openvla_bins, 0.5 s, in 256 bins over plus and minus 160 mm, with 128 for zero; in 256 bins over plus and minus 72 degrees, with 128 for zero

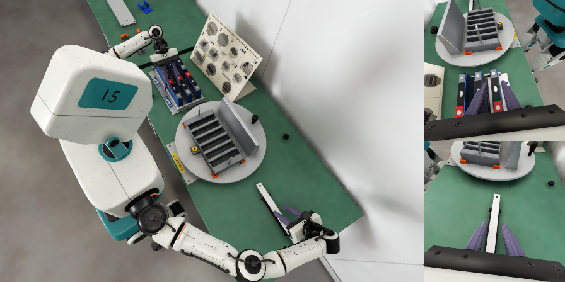R 305 307 1010, -33 -11 94, 87 -43 26, 44. L -196 -293 1194, 24 81 54, -87 43 -26, 40. Base. Camera 1096, 6 -43 -90

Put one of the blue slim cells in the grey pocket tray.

128 128 128 128 128 128 87 127 136 141 129 128 128 79 128 128 128
